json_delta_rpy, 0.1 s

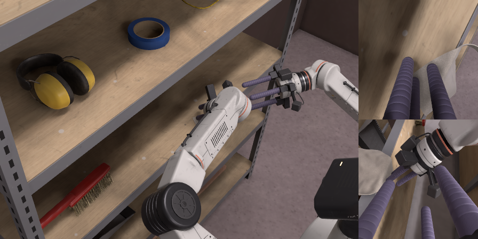R 494 -316 923, 59 78 -21, -51 56 65, 69. L 614 -247 817, 57 -30 -76, -74 -58 -32, 25. Camera 58 653 1888, 40 -56 -72, -77 -63 6

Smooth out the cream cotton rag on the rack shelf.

{}
